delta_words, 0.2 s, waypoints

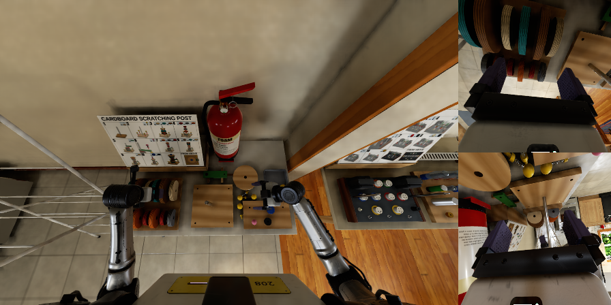R 127 728 67, -67 74 -1, 2 0 -100, 94. L -347 681 72, -1 99 14, 100 0 1, 94. Base. Head 0 69. Camera 871, 0 93 36, 100 0 0

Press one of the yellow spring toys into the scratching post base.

R down 30 close 38 L right 0 tipaway 1 B500500500 E501500
